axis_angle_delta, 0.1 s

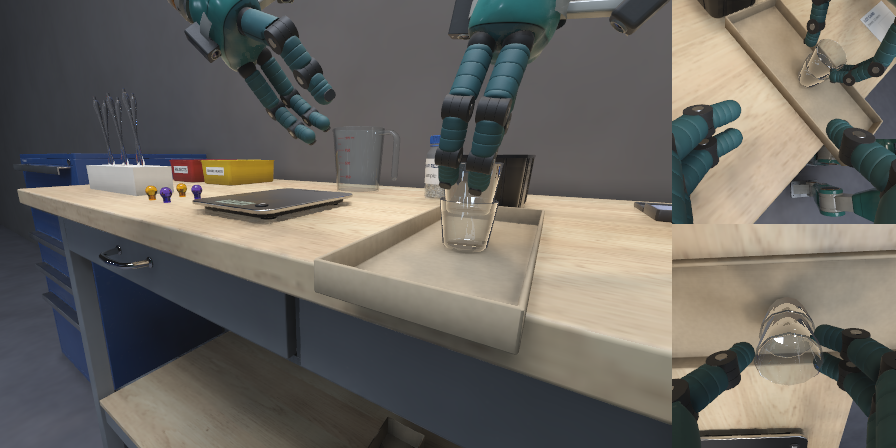R 432 -179 72, 11 13 -99, -72 70 1, 43, tips 0 -31 146, 12 30 147, -12 30 147. L 512 -53 129, -23 -67 -71, -95 1 30, 62, tips 0 40 145, 12 -39 146, -12 -39 146. Camera 188 -16 84, 96 -17 -22, -18 -98 0

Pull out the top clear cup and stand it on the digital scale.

right position: -0.3 0.3 0.0; rotation: 0.61 -0.12 -0.79 0.1; gripper: 4.3; thumb: 0.0 0.0 0.0; index: 0.0 0.0 0.0; middle: 0.0 0.0 0.0
left position: -0.4 -1.3 -1.0; rotation: -0.49 -0.20 -0.85 8.9; gripper: 6.2; thumb: 0.0 0.0 0.0; index: 0.0 0.0 0.0; middle: 0.0 0.0 0.0
